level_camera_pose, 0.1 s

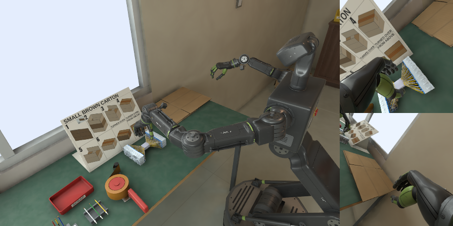R 268 792 1502, -47 88 3, -88 -48 6, 20, tips 15 30 124, 21 64 125, 4 65 125, -12 66 122, -28 68 109. L -175 854 993, 9 99 -9, 70 -13 -71, 57, tips 15 -11 124, 21 -83 125, 4 -83 125, -12 -83 121, -27 -85 109. Base. Camera 942, -4 58 81, 100 6 0
R567698626453588503412452506020t500500500i500500500m500500500r500500500l500500500 L456713498509599491570487429057t500500500i500500500m500500500r500500500l500500500 B500500500

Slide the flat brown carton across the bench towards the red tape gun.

R561701627452588503412452506020m500500501 L462709508501600500567500426057m500500501l500499500
